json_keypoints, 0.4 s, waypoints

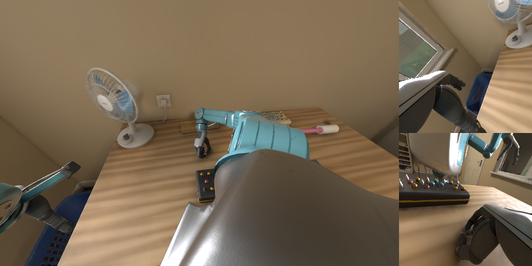R 259 -508 -3, -45 16 -88, 24 97 5, 9, tips 18 30 106, 18 65 108, 7 43 74. L 471 -43 225, 0 0 -100, -100 0 0, 96, tips 15 12 123, 21 -106 124, 4 -106 125. Base. Head -68 42. Camera 123 -77 562, 28 -69 -67, -93 -38 0
{"right": {"points": [312.5, -526.5, 103.1, 255.5, -521.6, -3.3, 262.4, -493.6, -1.8], "thumb": [18.0, 29.9, 106.3], "index": [17.5, 64.7, 107.5], "middle": [6.6, 43.0, 74.2]}, "left": {"points": [471.0, -42.7, 345.4, 412.7, -42.8, 225.6, 528.7, -42.6, 225.3], "thumb": [15.2, 12.0, 123.1], "index": [21.2, -105.6, 124.2], "middle": [4.1, -106.2, 125.3]}, "base": [0.0, 0.0, 0.000], "head": [-1.182, 0.730]}

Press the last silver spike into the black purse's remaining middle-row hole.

{"right": {"points": [313.9, -528.0, 98.9, 257.5, -521.3, -7.6, 263.6, -496.6, -6.2], "thumb": [17.5, 33.7, 106.4], "index": [18.5, 59.7, 107.5], "middle": [6.6, 43.0, 74.4]}, "left": {"points": [471.3, -42.7, 345.3, 412.7, -42.7, 225.6, 528.7, -42.6, 225.0]}, "base": [0.0, -0.1, 0.000], "head": [-1.180, 0.731]}
